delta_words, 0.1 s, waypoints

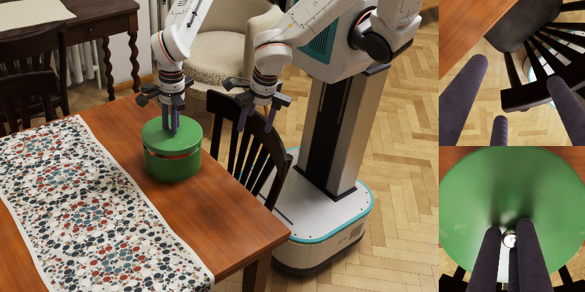R -97 804 1073, -1 100 0, -99 -1 13, 20. L 123 776 1063, -10 99 14, -11 -15 98, 70. Camera 937, 3 63 78, 100 -4 0

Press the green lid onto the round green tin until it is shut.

R down 1 tipaway 0 close 20 L away 1 tipaway 0
